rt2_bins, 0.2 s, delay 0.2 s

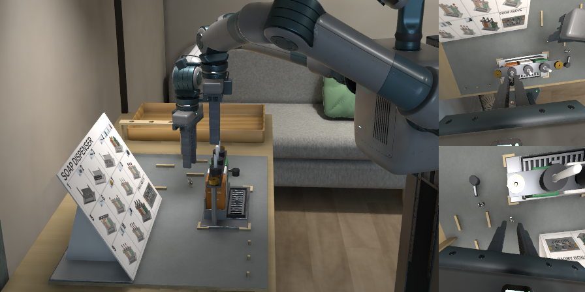R 538 -333 934, 0 0 -100, 58 82 0, 28. L 518 -126 1081, 0 0 -100, -35 -94 0, 13. Base. Camera 932 1351 1661, -26 -89 -37, -96 28 -1

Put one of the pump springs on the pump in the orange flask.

0 128 128 128 128 128 128 199 128 128 125 128 128 128 238 128 128 128
